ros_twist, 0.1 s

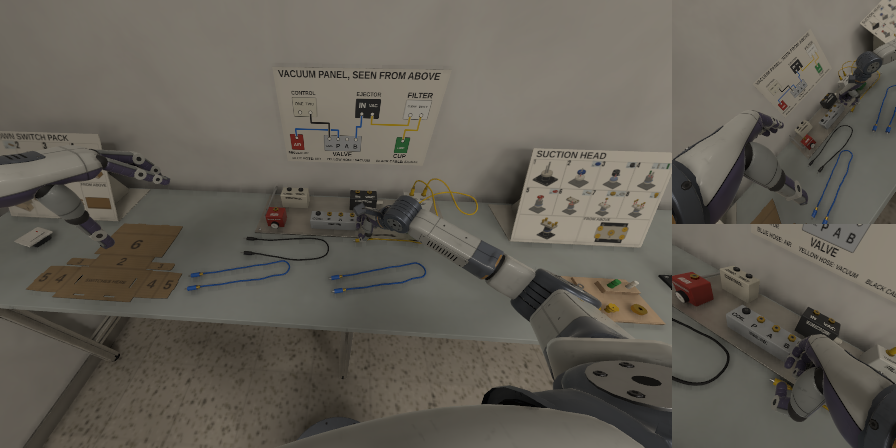R 606 -208 47, 5 32 -94, 99 -13 1, 12, tips 17 28 106, 17 66 108, 6 43 74, -10 40 66, -22 39 60. L 459 220 377, 26 -22 -94, -72 60 -35, 96, tips 15 12 123, 21 -106 124, 4 -106 125, -13 -107 122, -28 -104 102. Base. Head -13 46. Camera 128 -19 616, 68 -16 -72, -23 -97 0

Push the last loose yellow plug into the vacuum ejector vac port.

right_twist: {linear: {x: 0.000, y: -0.029, z: -0.075}, angular: {x: 0.13, y: -0.02, z: -0.64}}
right_gripper: {position: 0.012}
right_thumb: {thumb_x: 0.000, thumb_y: 0.000, thumb_z: 0.000}
right_index: {index_x: 0.000, index_y: 0.000, index_z: 0.000}
right_middle: {middle_x: 0.000, middle_y: 0.000, middle_z: 0.000}
right_ring: {ring_x: 0.000, ring_y: 0.000, ring_z: 0.000}
right_little: {little_x: 0.000, little_y: 0.000, little_z: 0.000}
left_twist: {linear: {x: 0.000, y: 0.000, z: 0.000}, angular: {x: 0.00, y: 0.00, z: 0.00}}
left_gripper: {position: 0.096}
left_thumb: {thumb_x: 0.000, thumb_y: 0.000, thumb_z: 0.000}
left_index: {index_x: 0.000, index_y: 0.000, index_z: 0.000}
left_middle: {middle_x: 0.000, middle_y: 0.000, middle_z: 0.000}
left_ring: {ring_x: 0.000, ring_y: 0.000, ring_z: 0.000}
left_little: {little_x: 0.000, little_y: 0.000, little_z: 0.000}
cmd_vel: {linear: {x: 0.000, y: 0.000}, angular: {z: 0.00}}
head: {pan: 0.00, tilt: 0.00}
